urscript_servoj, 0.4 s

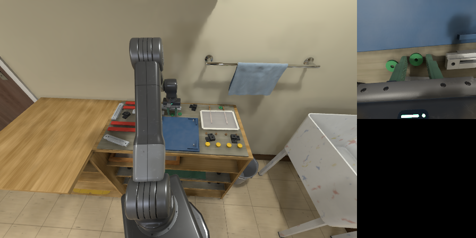R joints 19 57 73 0 50 6, 584 -252 803, 0 0 -100, 42 91 0, 37. Torso joints 443. Base. Camera -93 -31 1486, 65 -26 -72, -37 -93 0
servoj([0.3370, 0.9988, 1.2747, 0.0021, 0.8690, 0.0983])
rq_move(168)
set_torso([0.443])
set_base([0.000, 0.000, 0.0000])

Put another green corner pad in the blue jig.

servoj([0.3372, 0.9881, 1.2747, 0.0022, 0.8792, 0.0979])
rq_move(255)
set_base([0.000, 0.000, 0.0001])
